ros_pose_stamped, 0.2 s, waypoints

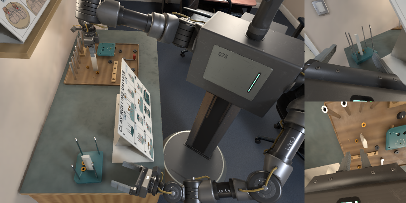R 172 -732 170, 0 0 -100, -81 -59 -1, 28. L 600 -182 121, 29 -96 0, -83 -25 -50, 110. Base. Camera 808 41 920, -56 -31 -77, -56 83 7
right_pose: {position: {x: 0.1724, y: -0.7324, z: 0.1697}, orientation: {x: -0.890, y: 0.455, z: -0.001, w: 0.002}}
right_gripper: {position: 0.0283}
left_pose: {position: {x: 0.6002, y: -0.1824, z: 0.1209}, orientation: {x: 0.438, y: -0.554, z: 0.658, w: 0.262}}
left_gripper: {position: 0.1100}
base: {forward: 0.0000, left: 0.0000, turn_left: 0.000}

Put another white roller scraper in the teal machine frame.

right_pose: {position: {x: 0.1507, y: -0.7545, z: 0.1556}, orientation: {x: -0.890, y: 0.456, z: -0.002, w: 0.001}}
left_pose: {position: {x: 0.6002, y: -0.1824, z: 0.1209}, orientation: {x: 0.438, y: -0.553, z: 0.658, w: 0.262}}
